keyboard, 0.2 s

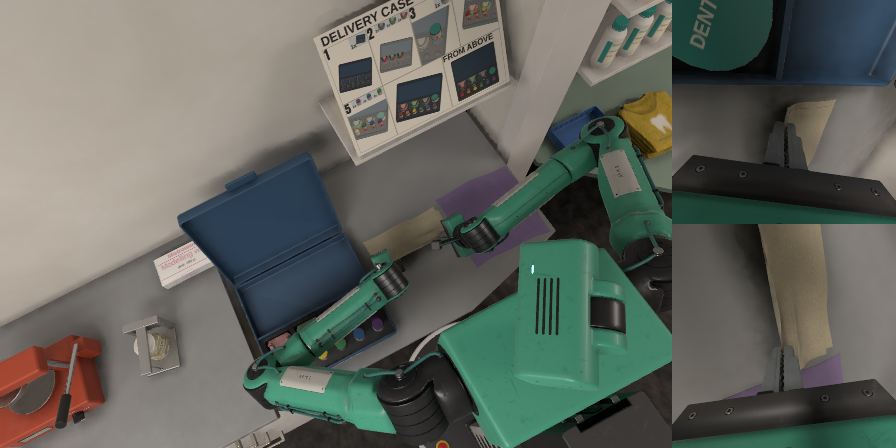R 131 1330 486, -32 89 33, -39 -44 81, 2. L -39 1331 404, -6 89 46, -39 -44 81, 2. Base. Camera 1365, -13 92 37, 99 14 0

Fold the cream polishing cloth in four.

R> d5 f7 s9 x2 L> d5 f6 s9 x2
